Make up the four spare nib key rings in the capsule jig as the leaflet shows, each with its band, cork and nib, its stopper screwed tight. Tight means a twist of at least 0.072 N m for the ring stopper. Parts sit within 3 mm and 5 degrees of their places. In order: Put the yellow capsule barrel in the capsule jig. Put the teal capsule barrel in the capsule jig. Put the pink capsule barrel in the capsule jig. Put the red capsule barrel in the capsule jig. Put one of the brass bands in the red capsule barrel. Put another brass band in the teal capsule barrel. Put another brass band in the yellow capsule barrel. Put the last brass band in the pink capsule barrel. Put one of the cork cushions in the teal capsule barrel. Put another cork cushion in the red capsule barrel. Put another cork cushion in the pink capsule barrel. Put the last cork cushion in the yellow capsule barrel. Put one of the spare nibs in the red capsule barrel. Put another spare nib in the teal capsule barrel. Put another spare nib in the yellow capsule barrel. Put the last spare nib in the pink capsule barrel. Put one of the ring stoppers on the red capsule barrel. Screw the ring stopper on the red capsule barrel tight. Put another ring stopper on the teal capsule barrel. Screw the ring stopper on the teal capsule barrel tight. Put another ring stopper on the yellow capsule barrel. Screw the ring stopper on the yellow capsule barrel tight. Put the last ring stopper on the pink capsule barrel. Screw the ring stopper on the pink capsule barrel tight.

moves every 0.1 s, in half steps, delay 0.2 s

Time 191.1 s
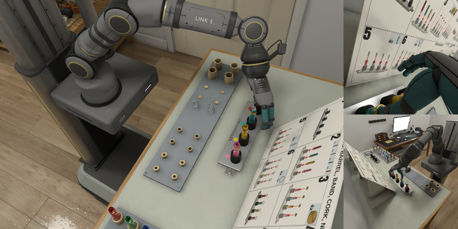C554 R539669366500600500509500400068t512498604i520578605m505578605e458615413

R479500479
R472500489t499505500
R471502496t498505500
R480500501t496504500
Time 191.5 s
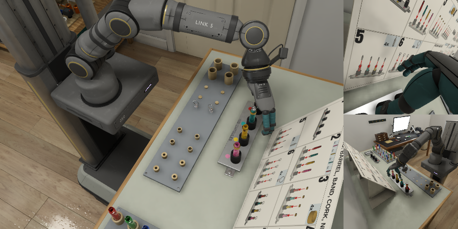C554 R538669362501600500509500400069t516497604i520578605m505578605e458615411

R489500501t495502500
Rt495500500
Rt495498500
hold
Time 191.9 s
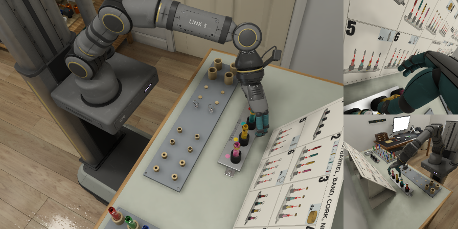C554 R534669361501600500509500400063t515503605i520578605m505578605e455613412

Rt498497500
Rt499497500
Rt499496499
R500498500t500496499
Rt500495499
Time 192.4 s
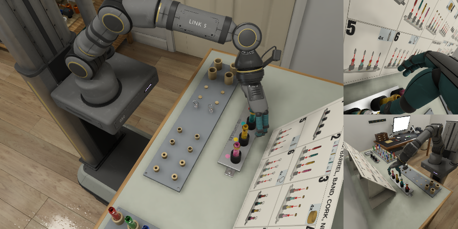C554 R534669361501600500509500400063t511503605i520578605m505578605e455613412

hold
hold
R498498505t501494499
R497498508
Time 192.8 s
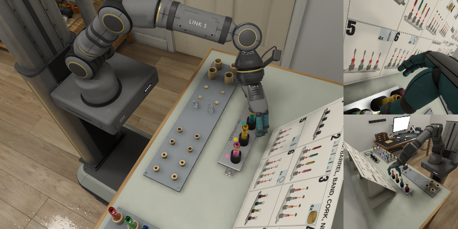C554 R534669361501600500509500400064t511502604i520578605m505578605e455613412

R496498513t502494499
R496498515t503494500
R497498517
R500498513
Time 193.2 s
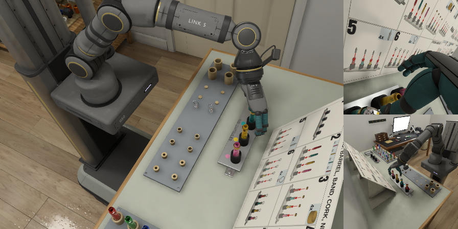C554 R534669362501600500509500400066t511500604i520578605m505578605e455612412

R502500513
R505500511
R510500511t502498499
R513500507
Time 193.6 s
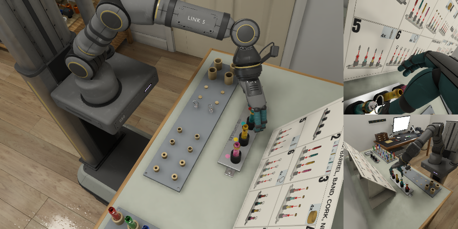C554 R534669365501600500509500400068t512498605i520578605m505578605e454611413

R513500504
R513500500t502500500
R514498497t502502500
R514498493t502503501
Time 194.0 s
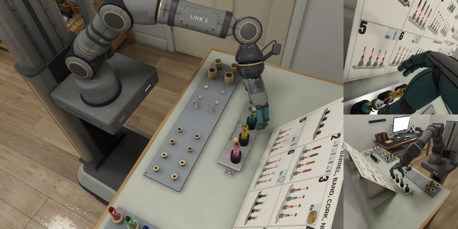C554 R536669366501600500509500400069t512496604i520578605m505578605e456613414

R513500491t502503501
R510498488t502503501
R507498487t502504501
R502498486t501505500
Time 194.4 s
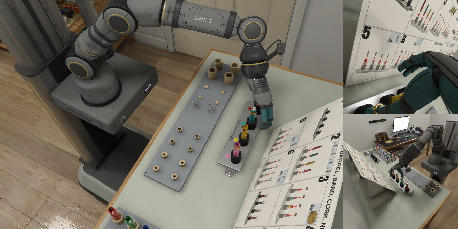C554 R538669366501600500509500400069t513497604i520578605m505578605e458615413

R499498485
R495500485t500505500
R490500485
R489500487t499504501
